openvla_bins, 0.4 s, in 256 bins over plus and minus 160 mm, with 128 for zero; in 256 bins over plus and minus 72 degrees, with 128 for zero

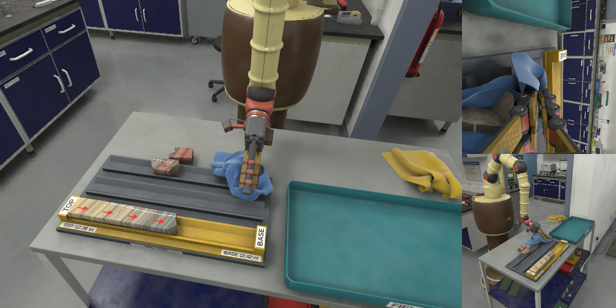R 41 85 705, -16 92 -35, -6 -36 -93, 3. Base. Camera 583, 3 -74 -67

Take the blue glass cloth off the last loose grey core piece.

128 129 128 128 128 128 0 128 128 128
